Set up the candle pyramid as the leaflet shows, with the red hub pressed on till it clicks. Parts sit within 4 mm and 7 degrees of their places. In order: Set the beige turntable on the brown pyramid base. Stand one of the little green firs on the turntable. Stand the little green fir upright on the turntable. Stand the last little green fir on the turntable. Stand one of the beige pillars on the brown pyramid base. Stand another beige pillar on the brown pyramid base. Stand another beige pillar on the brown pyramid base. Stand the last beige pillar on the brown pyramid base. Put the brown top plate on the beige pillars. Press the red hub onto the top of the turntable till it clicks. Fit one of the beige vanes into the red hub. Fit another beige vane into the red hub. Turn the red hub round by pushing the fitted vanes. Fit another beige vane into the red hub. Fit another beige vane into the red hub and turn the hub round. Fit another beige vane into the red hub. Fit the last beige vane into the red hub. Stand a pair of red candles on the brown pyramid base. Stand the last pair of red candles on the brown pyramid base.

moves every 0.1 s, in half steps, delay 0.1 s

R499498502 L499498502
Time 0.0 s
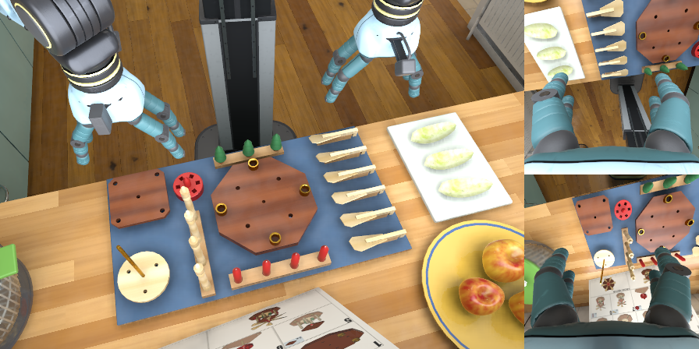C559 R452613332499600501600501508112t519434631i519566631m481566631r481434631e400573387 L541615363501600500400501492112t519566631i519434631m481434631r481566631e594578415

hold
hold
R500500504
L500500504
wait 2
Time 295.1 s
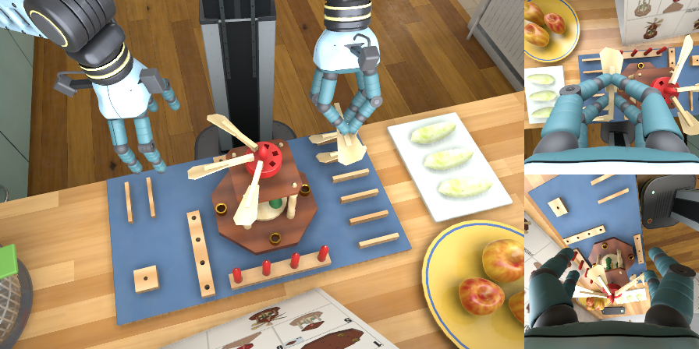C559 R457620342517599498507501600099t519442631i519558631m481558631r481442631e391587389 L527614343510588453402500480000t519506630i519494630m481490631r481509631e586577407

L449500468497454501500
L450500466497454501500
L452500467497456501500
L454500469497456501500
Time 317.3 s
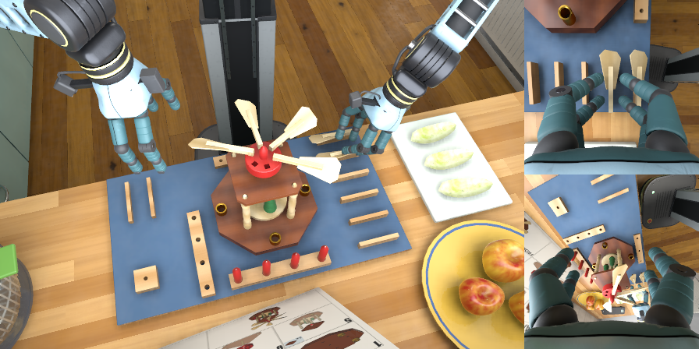C559 R457620342517599498507501600099t519442631i519558631m481558631r481442631e391587389 L543663368456589488475501597020t519518631i519482631m481482631r481519631e607601438

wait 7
L496498502
hold
hold
hold
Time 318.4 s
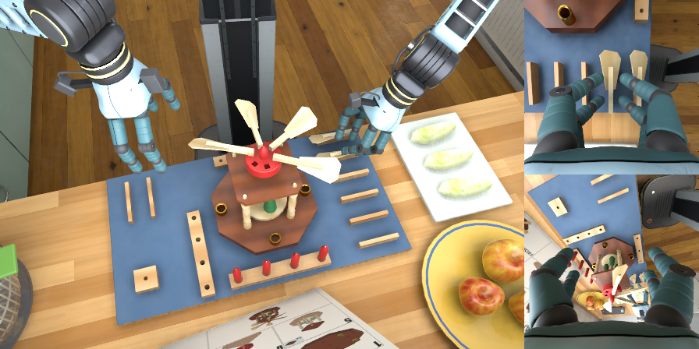C559 R457620342517599498507501600099t519442631i519558631m481558631r481442631e391587389 L542664368456589488475501597020t519518631i519482631m481482631r481519631e607601438

L497500501
L497502501
L497504501
L497506501m500501500r500499500
L497508501t500496499i500506498m500506498r500494498
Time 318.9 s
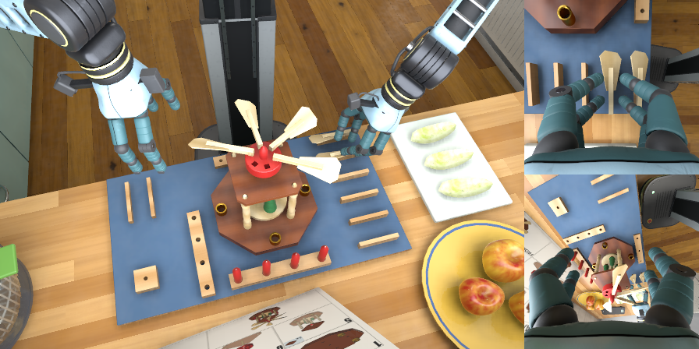C559 R457620342517599498507501600099t519442631i519558631m481558631r481442631e391587389 L542664368456589488475501597020t519518631i519482631m481482631r481519631e607601438

L497512501t500498500i500502500m500502500r500498500
L497514501t500497499i500504499m500504499r500495499
L497514501t500501501i500498501m500498501r500501501
L499512502t500498499i500503499m500504499r500496499
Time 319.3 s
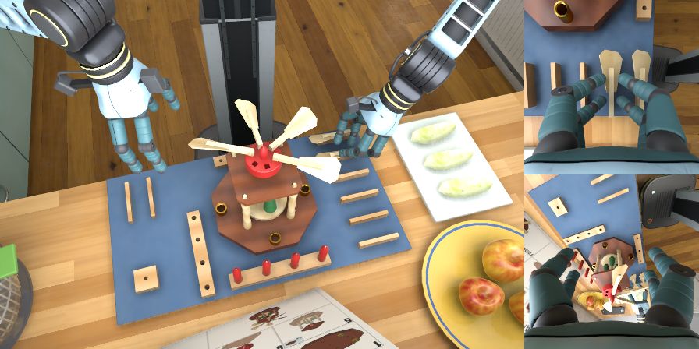C559 R457620342517599498507501600099t519442631i519558631m481558631r481442631e391587389 L542666368456589488475501597014t519516630i519485630m481485630r481515631e606602437

L499508502t500501501i500498501m500499501r500501501e499496494
Lt500497499i500504499m500504499r500495499
Lt500495498i500508497m500508497r500491497
Lt500500501i500499500m500498500r500502500
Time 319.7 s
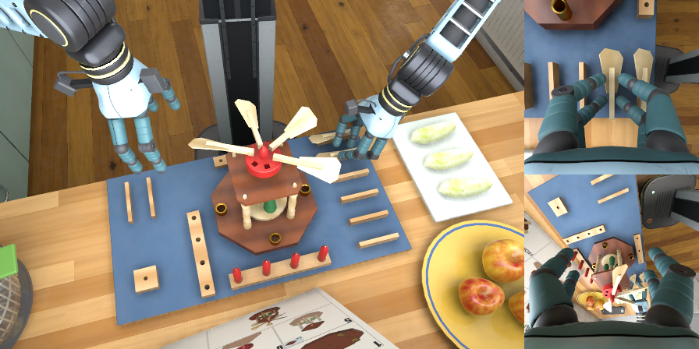C559 R457620342517599498507501600099t519442631i519558631m481558631r481442631e391587389 L542668368456589488475501597013t519515630i519486630m481487630r481513631e606601437

Lt500502501i500497501r500504501
Lt500499501i500500502m500496501r500503501
Lt500496500i500502501m500497501r500502501
Li500503501
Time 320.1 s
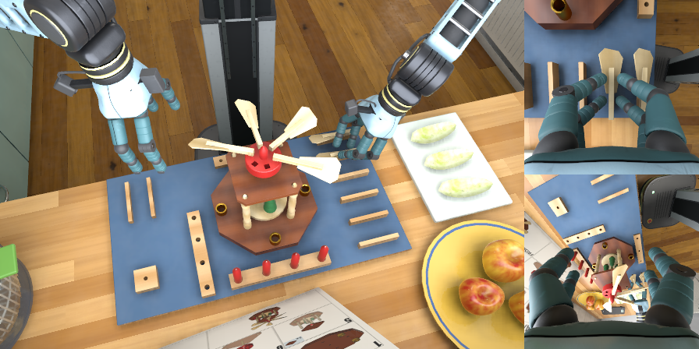C559 R457620342517599498507501600099t519442631i519558631m481558631r481442631e391587389 L542668368456589488475501597011t519514631i519487631m481485630r481514631e606601437

Lt500496500i500504500
Lt500496500i500504500
Lt500496500i500505500
Lt500496500i500504500
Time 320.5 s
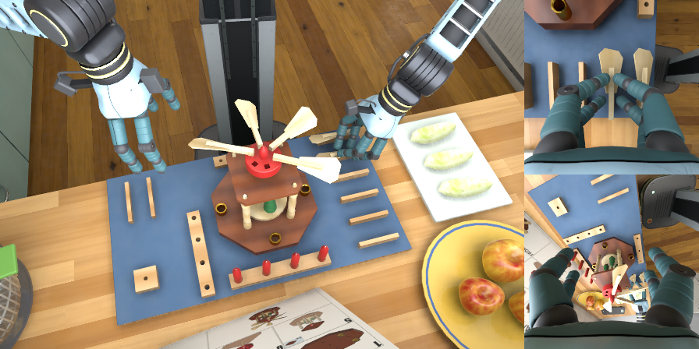C559 R457620342517599498507501600099t519442631i519558631m481558631r481442631e391587389 L542668368456589488475501597001t519508631i519491631m481484631r481515631e606601437

Lt500496500i500504500
Lt500497499i500504498m500505499r500494498
Lt500498500i500503500m500504500r500495500
Lt500498500m500504500
Lm500503501r500497501
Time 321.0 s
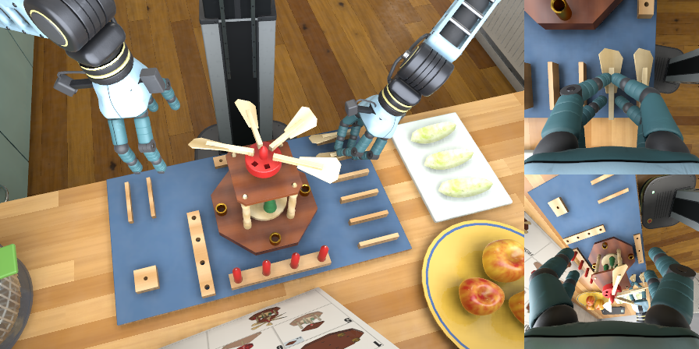C559 R457620342517599498507501600099t519442631i519558631m481558631r481442631e391587389 L542668368456589488475501597000t519506631i519493631m481487630r481512630e606601437

Lm500504500r500496500
Lt500497499i500504499m500501500r500499500
Lt500494497i500509496m500505497r500494497
Lt500491495i500514493m500510495r500489494
Lt500490495i500515492m500512494r500488494
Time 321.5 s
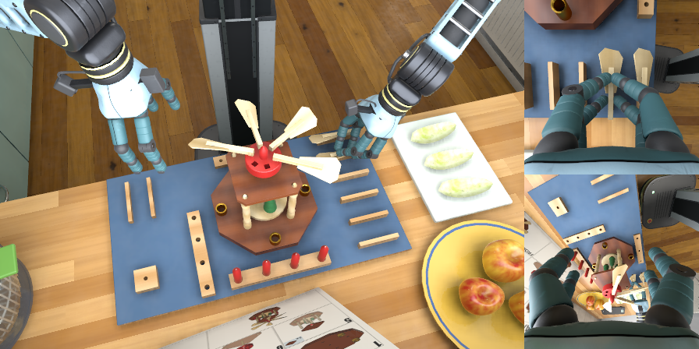C559 R457620342517599498507501600099t519442631i519558631m481558631r481442631e391587389 L542668368456589488475501597000t519506632i519493632m481488631r481510631e606601437

Lt500491496m500511495
Li500514493
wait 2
L499496502
L499494502
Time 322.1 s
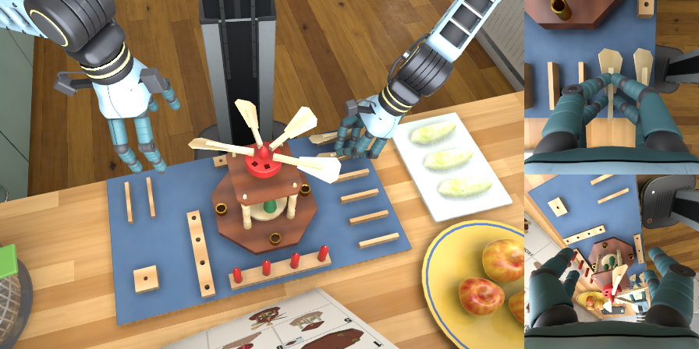C559 R457620342517599498507501600099t519442631i519558631m481558631r481442631e391587389 L542668368456589488475501597000t519505631i519494632m481489630r481508630e606601437

L499488502
L500480504
L501468506500498500500
L502458504500494500500
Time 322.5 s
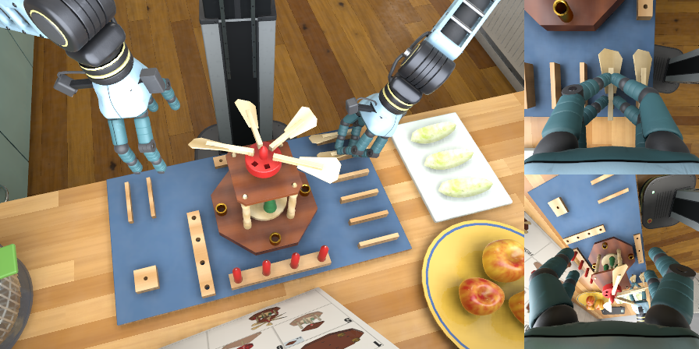C559 R457620342517599498507501600099t519442631i519558631m481558631r481442631e391587389 L542666368456589488475501597000t519505631i519494632m481489630r481508630e606601437

L505446503500492500500
L505436503500490500500
L507426504501488503500
L506418506501486503500
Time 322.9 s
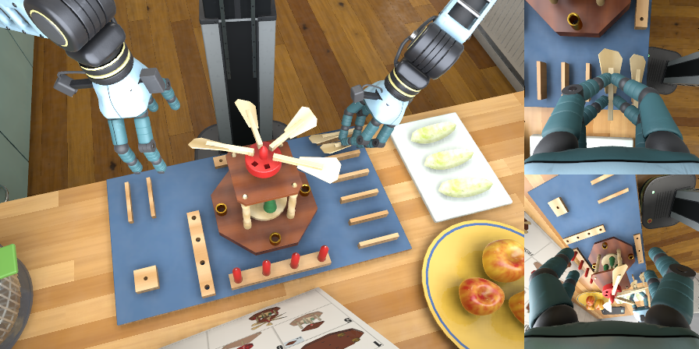C559 R457620342517599498507501600099t519442631i519558631m481558631r481442631e391587389 L543658368457589486471501596000t519505631i519494632m481489630r481508630e607598439

L507414507501486503500
L504414505500486500500
L500416500500486500500
L493418496502486501500
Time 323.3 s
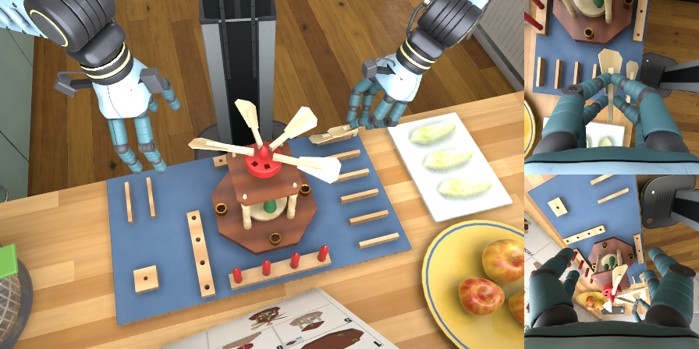C559 R457620342517599498507501600099t519442631i519558631m481558631r481442631e391587389 L544643369457589482463501593000t519505631i519494632m481489630r481508630e609594443

L486420491501488503500
L477422488501488503500
L467426484499488502500
L459430479500488500500
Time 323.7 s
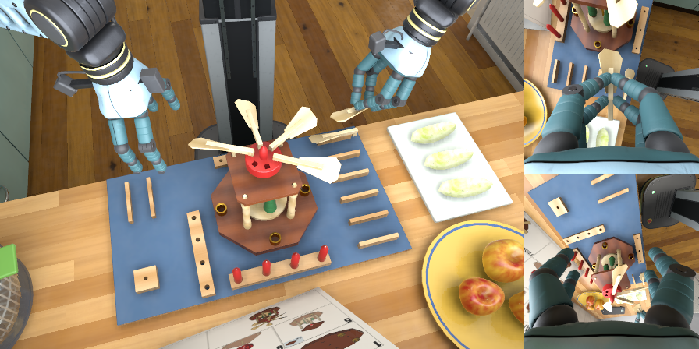C559 R457620342517599498507501600099t519442631i519558631m481558631r481442631e391587389 L542629367458588479455500589000t519505631i519494632m481489630r481508630e608592440

L452438475500490500500e479484440
L447446471499490502500
L443456467499490502500
L439468462499488502500
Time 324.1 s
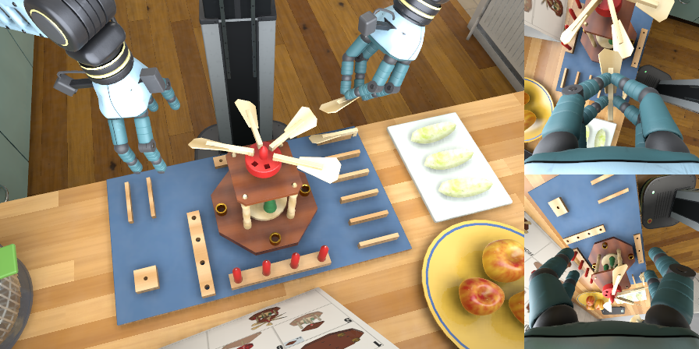C559 R457620342517599498507501600099t519442631i519558631m481558631r481442631e391586389 L535618362460588476449500586000t519505631i519494632m481489630r481508630e605590431

L437480458499488502500
L436490455499488502500
L434496454499488502500
L432498455497488501500
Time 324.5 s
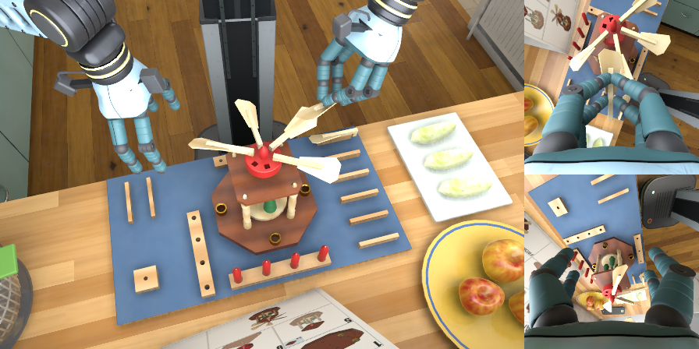C559 R457620342517599498507501600099t519442631i519558631m481558631r481442631e391586389 L524613355461588474443499582000t519505631i519494632m481489630r481508630e598589419

L431498456497488501500
L432498457497488501500
L432500457499488502500e445488452
Re504504498 L433500456499488502500
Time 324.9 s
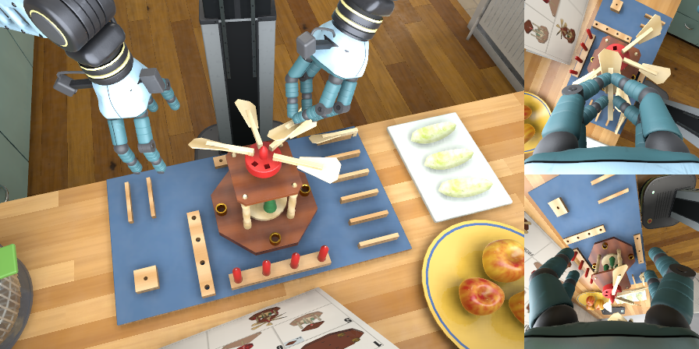C559 R457620342517599498507501600099t519442631i519558631m481558631r481442631e391586389 L512613346462588471438499578000t519505631i519494632m481489630r481508630e589588408

L433500456499488502500e441490456
L435498457496490502500
L437502458496490502500
L443504459497490501500
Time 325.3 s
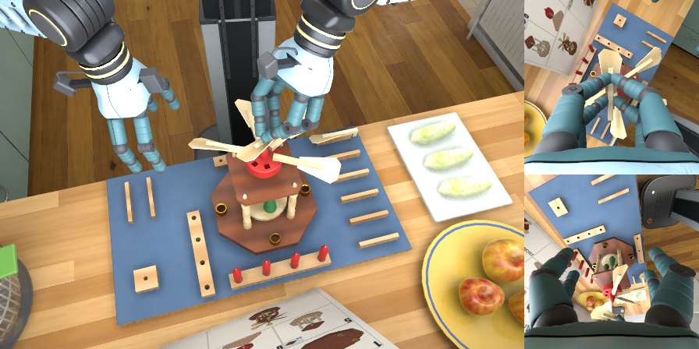C559 R457620342517599498507501600099t519442631i519558631m481558631r481442631e391587389 L500613338464588469433498574000t519505631i519494632m481489630r481508630e579585400

L450508464497490501500
L457512471497492501500
L468518480497494501500
L478520486499496502500
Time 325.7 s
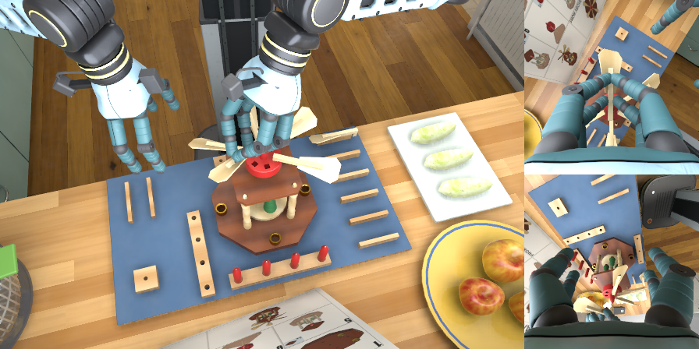C559 R457620342517599498507501600099t519442631i519558631m481558631r481442631e391587389 L491614331465588466429499570000t519505631i519494632m481489630r481508630e569585395

L490524494
L498524496499498502500
L500520500
L502516501
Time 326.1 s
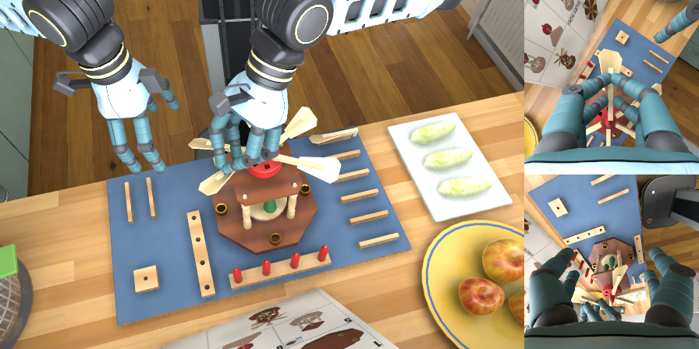C559 R457620342517598498507501600099t519442631i519558631m481558631r481442631e391587389 L488618329466587466427498569000t519505631i519494632m481489630r481508630e566586394

L501512503
L501508503
L501506503
hold
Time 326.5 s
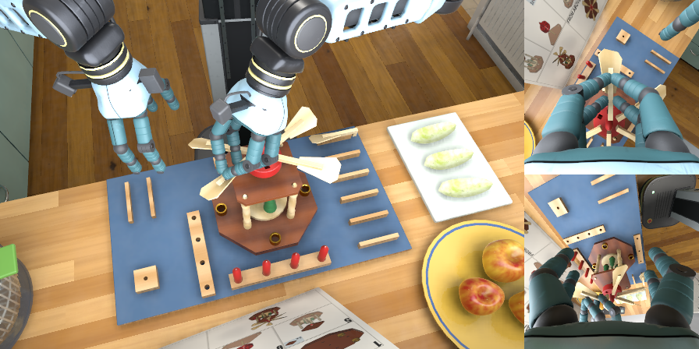C559 R457620342517598498507501600099t519442631i519558631m481558631r481442631e391587389 L488621329466587465427498568000t519505631i519494632m481489630r481508630e566588394

hold
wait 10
L503500502
hold
hold
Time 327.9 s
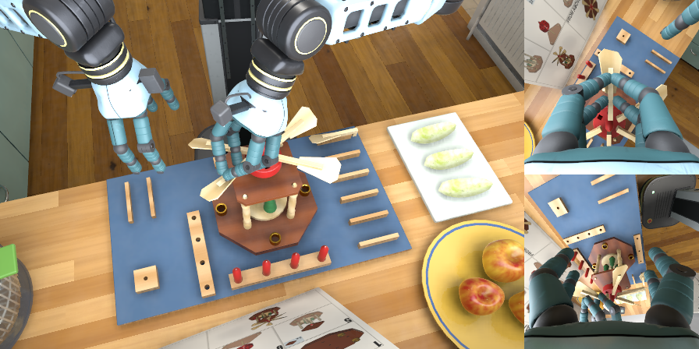C559 R457620342517598498507501600099t519442631i519558631m481558631r481442631e391587389 L488622328465587465427498568000t519505631i519494632m481489630r481508630e566588394

L502498504
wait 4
L501500503498500499500
hold
L501502503498502496500
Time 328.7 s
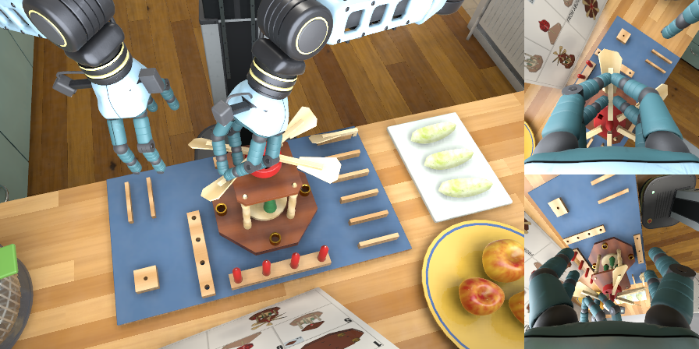C559 R457620342517598498507501600099t519442631i519558631m481558631r481442631e391587389 L488622329466587465427499568000t519505631i519494632m481489630r481508630e567588394

L501502503
L501504503
L500504504
L500506504
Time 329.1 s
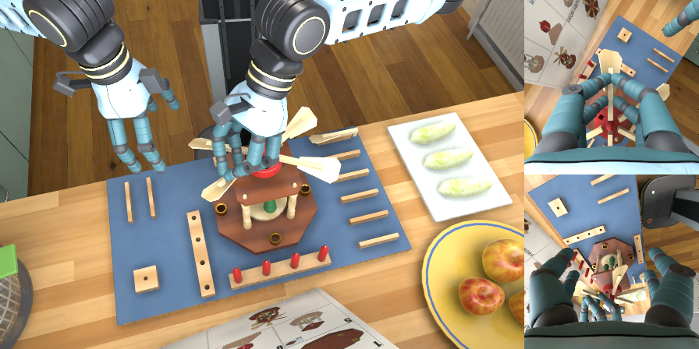C559 R457620342517598498507501600099t519442631i519558631m481558631r481442631e391587389 L488622329467587464427501569000t519505631i519494632m481489630r481508630e566588394

L501506503
L501506503
L502506504
L502506504
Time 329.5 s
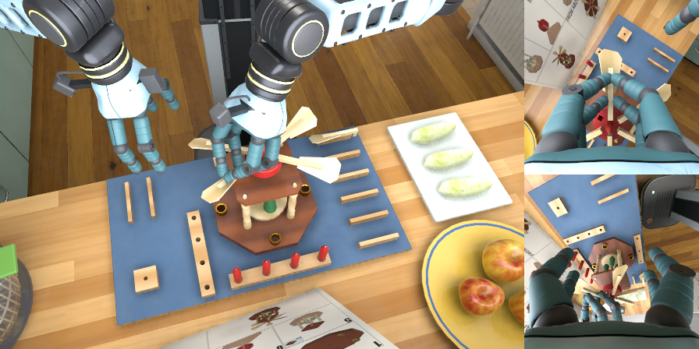C559 R457620342517598498507501600099t519442631i519558631m481558631r481442631e391587389 L488623329467587464428501569000t519505631i519494632m481489630r481508630e566588394

L502506504
L502506501
L502506501
L502506501
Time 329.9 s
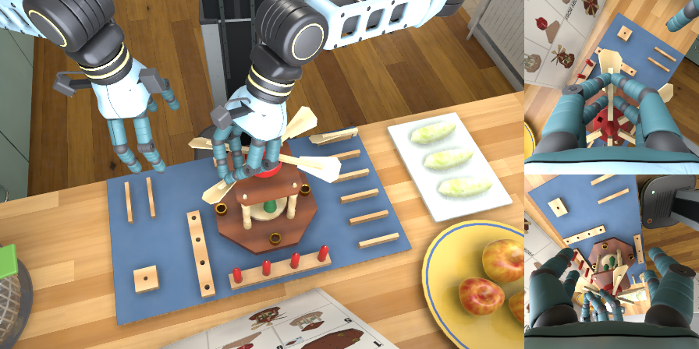C559 R457620342517598498507501600099t519442631i519558631m481558631r481442631e391587389 L488625329467587464428501569000t519505631i519494632m481489630r481508630e567589394

L501506503
L502506504
hold
L502502504
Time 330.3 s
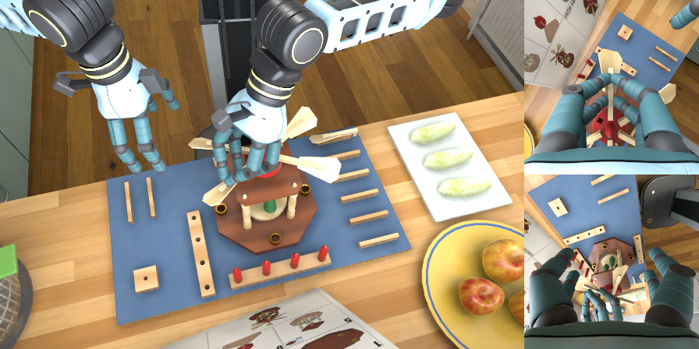C559 R457620342517598498507501600099t519442631i519558631m481558631r481442631e391587389 L488626329467587464428501569000t519505631i519494632m481489630r481508630e567589394

hold
hold
hold
hold
hold
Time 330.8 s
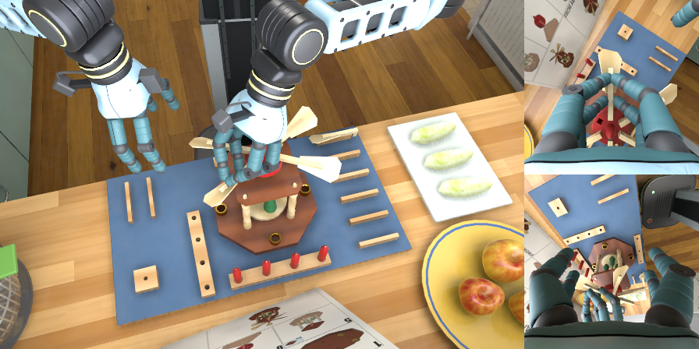C559 R457620342517598498507501600099t519442631i519558631m481558631r481442631e391587389 L488626329467587464428501569000t519505631i519494632m481489630r481508630e567590394

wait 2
Lt500492496i500513493m500510496
Lt500497498i500507496m500506498r500495498
Lt500507500i500496499m500498500r500504500
Lt500512500i500489500m500493501r500509501
Lt500512500i500489500m500492501r500509501
Lt500508500r500508500
Lm500497500r500504500
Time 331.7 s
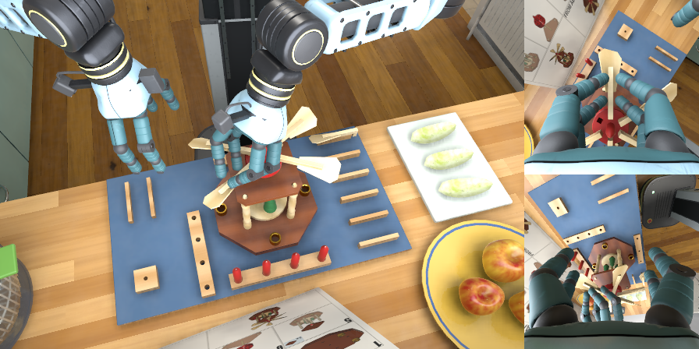C559 R457620342517598498507501600099t519442631i519558631m481558631r481442631e391587389 L488626329467587464428501569012t519515631i519487631m481485631r481515631e567590394

Li500498500r500501500
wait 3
L501494503
L501486503
L501474503
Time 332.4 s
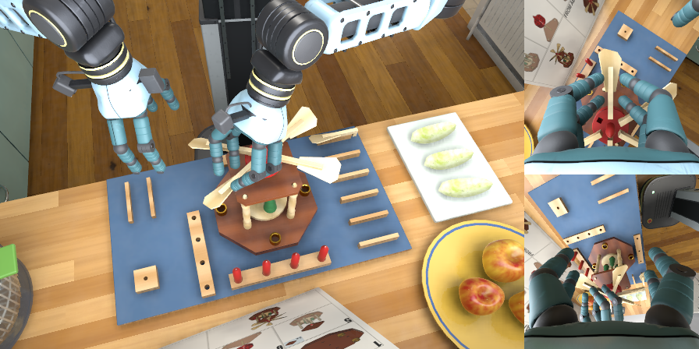C559 R457620342517598498507501600099t519442631i519558631m481558631r481442631e391587389 L488626329467587464428501569020t519518631i519482631m481482631r481518631e567590394

L501464503
L501458503
L501458503
L501466503
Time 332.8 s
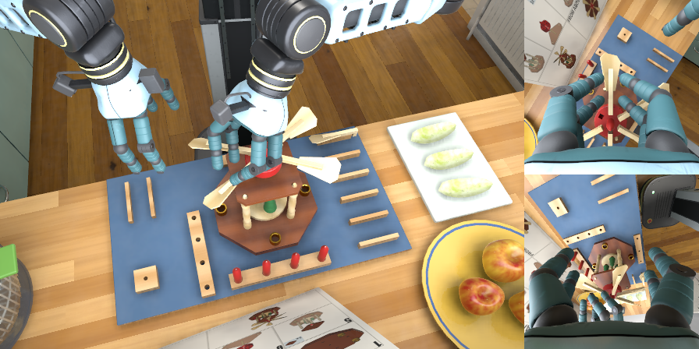C559 R457620342517598498507501600099t519442631i519558631m481558631r481442631e391587389 L488621329467587464427500569020t519518631i519482631m481482631r481518631e566587394

L501476503
L501486503
hold
hold
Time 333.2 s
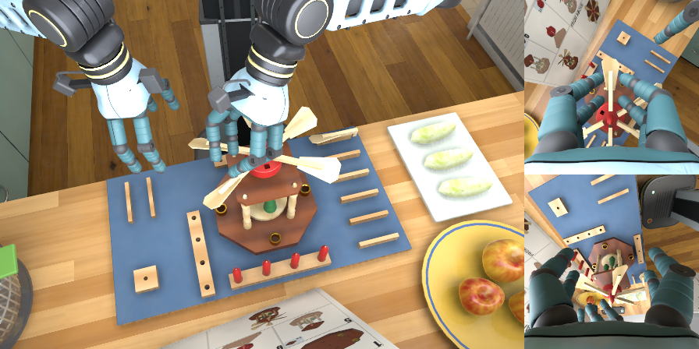C559 R457620342517598498507501600099t519442631i519558631m481558631r481442631e391587389 L488616329467587464428501569020t519518631i519482631m481482631r481518631e566585394

hold
L506500506498502499500
L510500511498504499500
L521498520500506500500
L529498530500508500500
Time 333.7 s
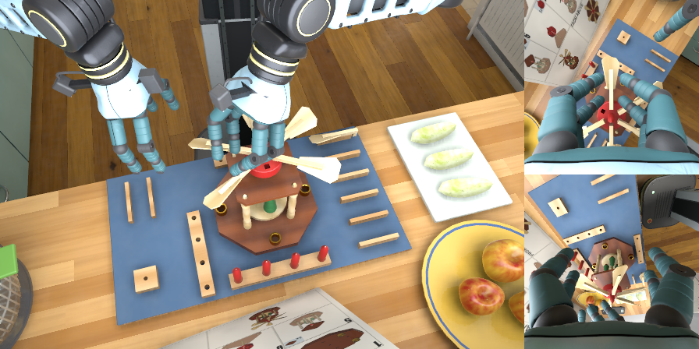C559 R457620342517598498507501600099t519442631i519558631m481558631r481442631e391587389 L489616329467587464429501570020t519518631i519482631m481482631r481518631e567585394

L541498540500510500500
L550498548500514500500
L556498557501516498500
L559498561503518499500
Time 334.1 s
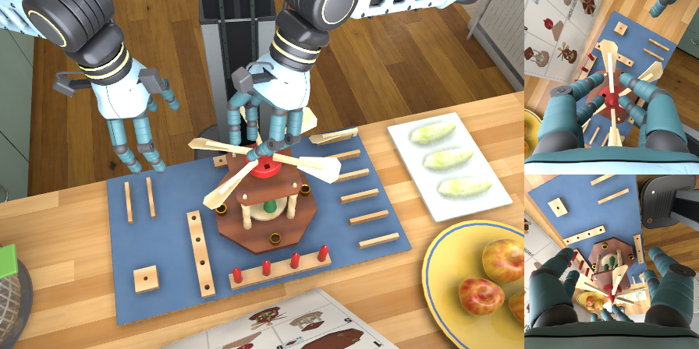C559 R457620342517598498507501600099t519442631i519558631m481558631r481442631e390587389 L496616336464587466433502575020t519518631i519482631m481482631r481518631e574586398

L561500564503518499500
L563500565503520499500
L565500567501520498500
L565498567502520497500
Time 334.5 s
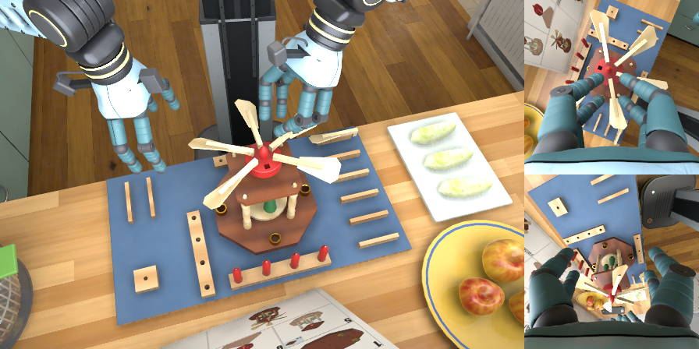C559 R457620342517598498507501600099t519442631i519558631m481558631r481442631e391587389 L507616347461587471442502581020t519518631i519482631m481482631r481518631e586588406

L565498567502520497500
L562500567504518498500
L558510562503518499500
L554524557503518499500
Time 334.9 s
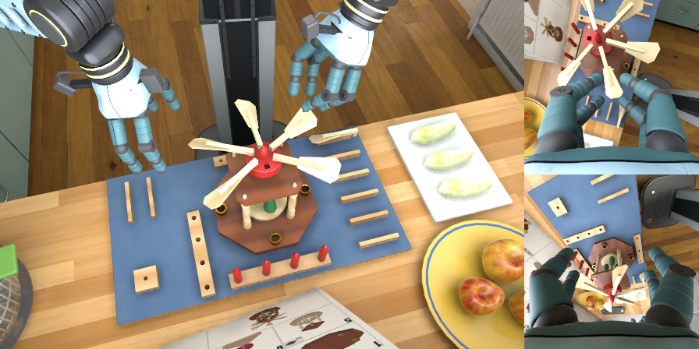C559 R457620342517598498507501600099t519442631i519558631m481558631r481442631e391587389 L518616359459588475451502587020t519518631i519482631m481482631r481518631e596589416

L550536552503518499500
L547546549503516499500
L543556544501514498500
L538564541501514498500
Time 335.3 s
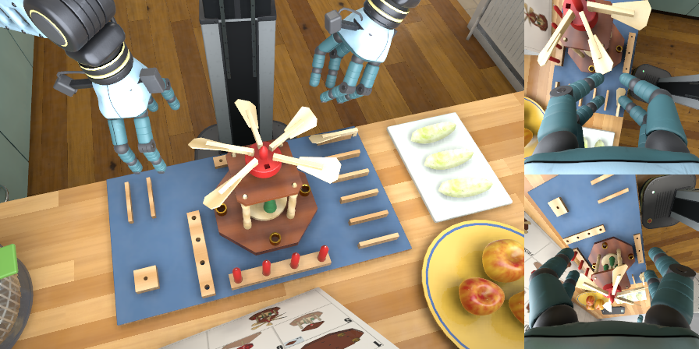C559 R457620342517598498507501600099t519442631i519558631m481558631r481442631e391587389 L527623367457588480460502592020t519518631i519482631m481482631r481518631e604592428

L538572538501514498500
L538574538503512499500
L535574534501512498500
L532574532501512498500
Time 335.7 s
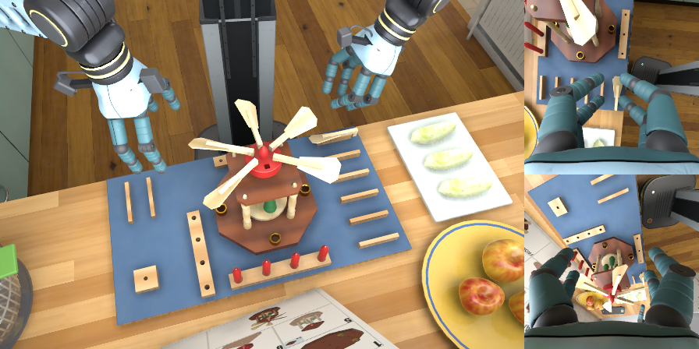C559 R457620342517598498507501600099t519442631i519558631m481558631r481442631e391587389 L534635374456588484468501595020t519518631i519482631m481482631r481518631e608593438

L527574529501510498500
L523574524501508498500
L516570520501506498500
L510566514
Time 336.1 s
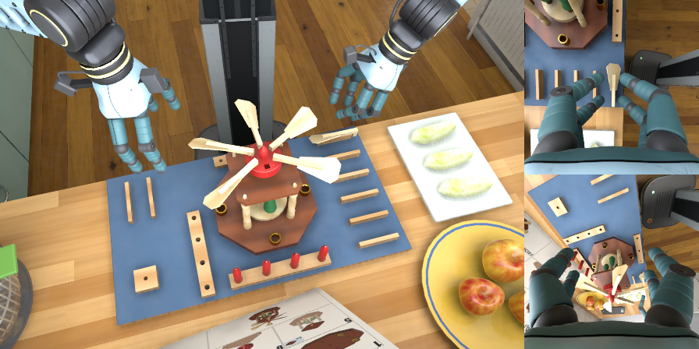C559 R457620342517599498507501600099t519442631i519558631m481558631r481442631e391587389 L538649378456589487474501596020t519518631i519482631m481482631r481518631e609594445

L502560508
L500552504
L498542503
L499532502
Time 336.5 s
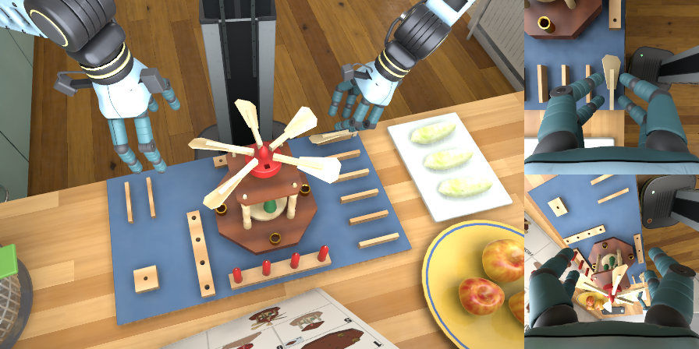C559 R457620342517599498507501600099t519442631i519558631m481558631r481442631e391587389 L539659379456589488475501597020t519518631i519482631m481482631r481518631e609597446

L496522502
L498514503
hold
L499504502
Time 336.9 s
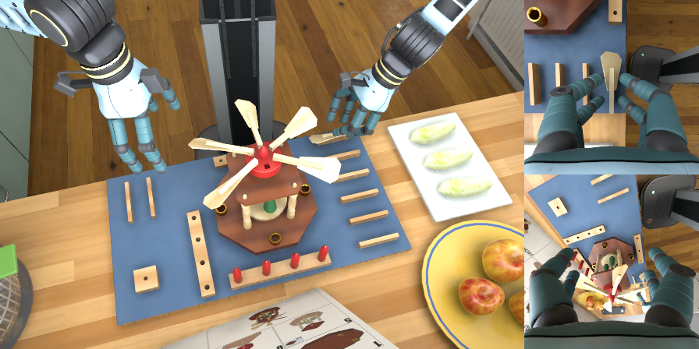C559 R457620342517599498507501600099t519442631i519558631m481558631r481442631e391587389 L539663380456589488475501597020t519518631i519482631m481482631r481518631e609598445

hold
hold
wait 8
L497498501
hold
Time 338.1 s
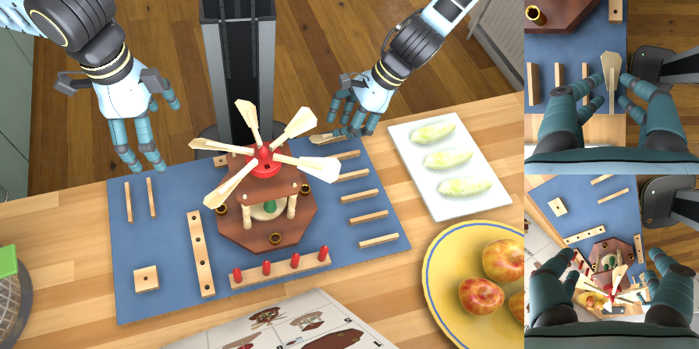C559 R457620342517599498507501600099t519442631i519558631m481558631r481442631e391587389 L539664379456589488475501597020t519518631i519482631m481482631r481518631e609598445

hold
hold
L498502503
L498504503
L498506503
